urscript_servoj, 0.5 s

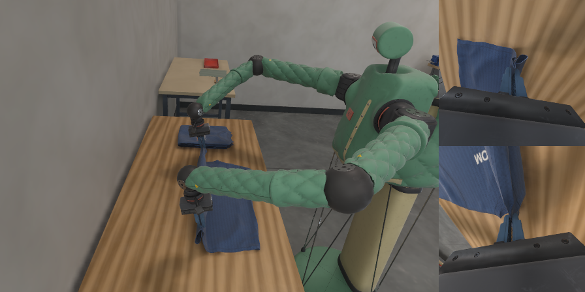R joints 94 43 -113 90 -78 78 -46, 809 -273 127, -22 0 -98, 98 -1 -22, 5. L joints 93 47 -112 88 100 -79 -52, 813 335 126, -22 1 -98, 98 -1 -22, 4. Torso joints 751. Base. Camera 835 1176 910, -7 -88 -47, -100 5 6
servoj([1.6375, 0.7447, -1.9770, 1.5677, -1.3627, 1.3589, -0.7983]) # right
rq_move(244) # right
servoj([1.6257, 0.8140, -1.9615, 1.5428, 1.7528, -1.3873, -0.9075]) # left
rq_move(245) # left
set_torso([0.751])
set_base([0.000, 0.000, 0.0000])

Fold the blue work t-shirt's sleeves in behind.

servoj([1.5388, 0.6175, -1.9665, 1.2946, -1.3223, 1.3675, -0.9419]) # right
rq_move(255) # right
servoj([1.5288, 0.6742, -1.9547, 1.2644, 1.7986, -1.3898, -1.0451]) # left
rq_move(255) # left
set_torso([0.749])
set_base([0.000, 0.000, -0.0002])
